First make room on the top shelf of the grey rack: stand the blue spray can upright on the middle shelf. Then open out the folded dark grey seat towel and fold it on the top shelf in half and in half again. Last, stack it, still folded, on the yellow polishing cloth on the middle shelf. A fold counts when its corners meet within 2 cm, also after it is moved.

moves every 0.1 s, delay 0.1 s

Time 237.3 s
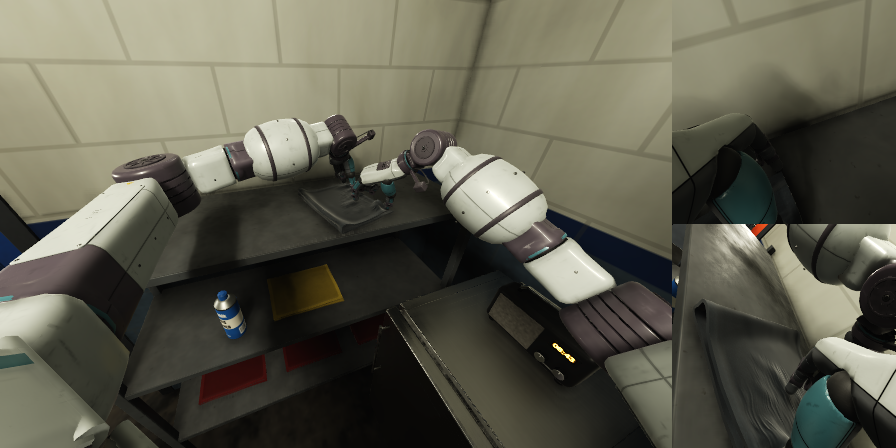C533 R530582413500592540407485534054t520507653i521609655m509554592e608577296 L513582452529595511536500407052t521492654i521393655m508446593e411546357 E525533

R504502496t505500500
R504502495t505499500 Lt499499499
R504503495
R504504496
R504503497t503497500
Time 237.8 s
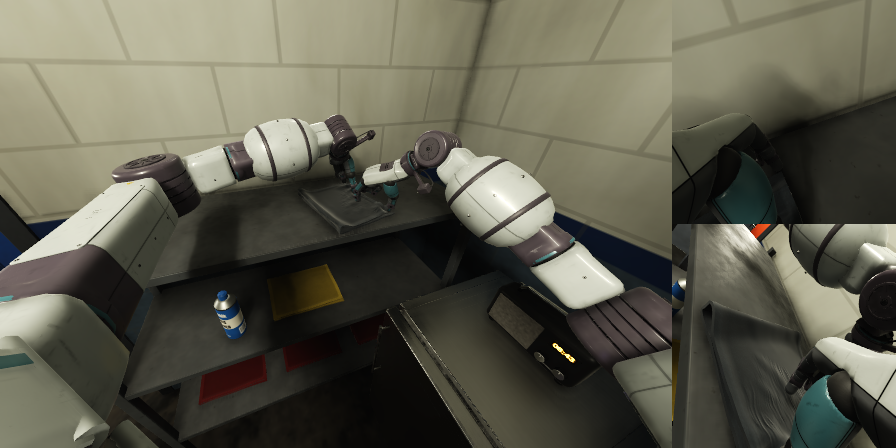C533 R532582410500592540407485534052t522509653i521609655m509554592e610578295 L513582452529595512536501407053t521492653i521393655m508446593e411546357 E525533

R502503498
Lt499498500
Rt502496501
Rt502495501
R501503500
Rt503495500 L500501501t499498501
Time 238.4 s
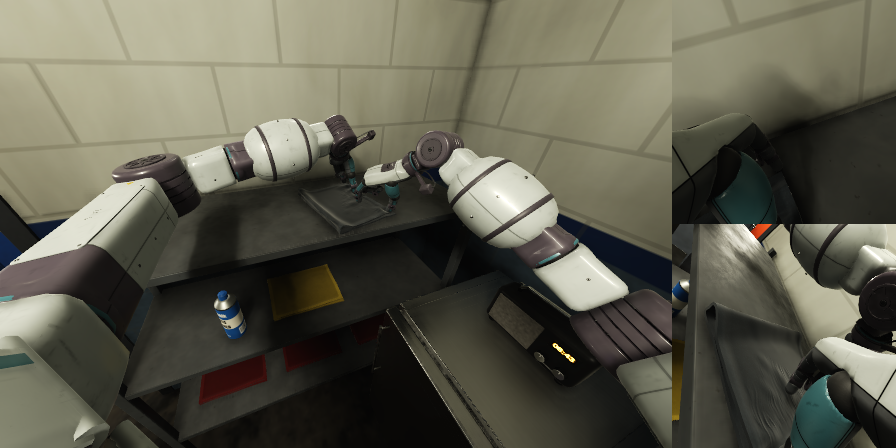C533 R533582410500592540407485534052t522508654i521609655m509554592e611578294 L514582452529595512536501407053t521492653i521393655m508446593e411546357 E525533

R501498501t503495499 L500496501t499497501
R501492501t503494499 L499491500
R503488502501499500500 L497487496501499501500
R505486503501498499500t499500500 L494484490500499501500t501500500
R508484506501497498500t498503500 L490480483499498502500t501501500
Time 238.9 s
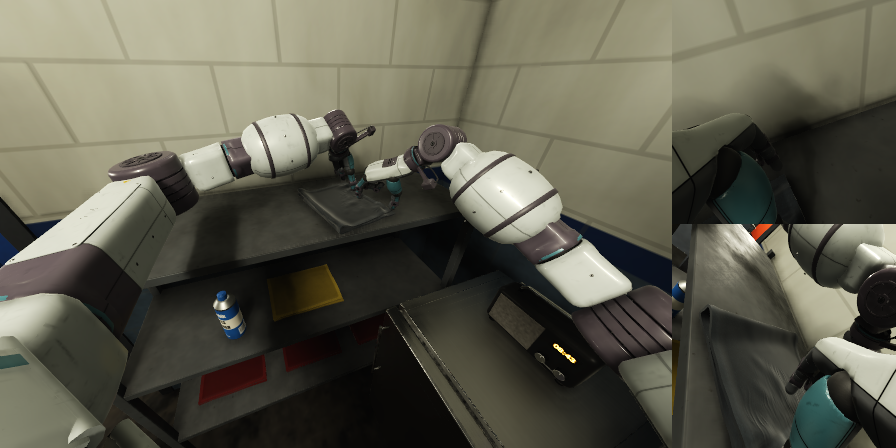C533 R533578410500591540407485533058t524503653i521609655m509554592e611576294 L512578450528595512536502407050t521490654i521393655m508446593e410545357 E525533

R511482508502497498500t497503500 L487478478498497503500t501502500
R512480509502497498500 L486478477498497503500e488486495
R513483509502497498500t499501500 L486479478498497503500
R510485508501497498500t500501500 L489483482498498502500
R507490506501498498500 L492488488498498502500
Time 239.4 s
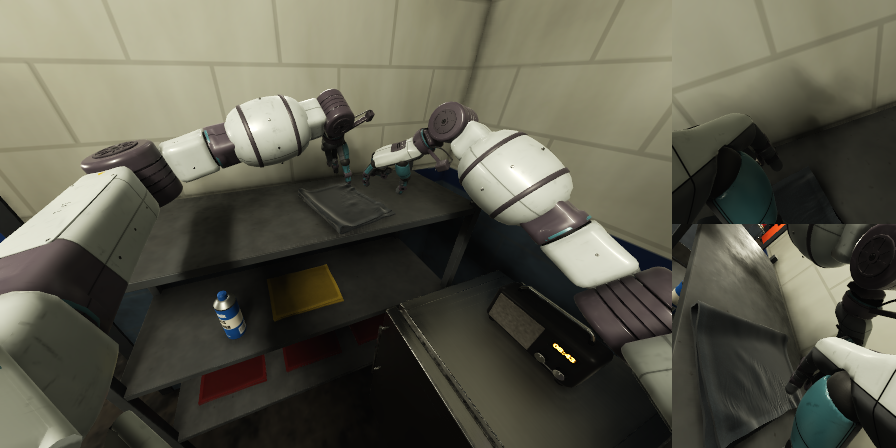C533 R539569414500590543405487527055t521506653i521609655m509554592e610569297 L505566439523597512541502409052t521491654i521393655m508446593e404539354 E525533

R503495503 L496495494
R501499501
hold
hold
hold
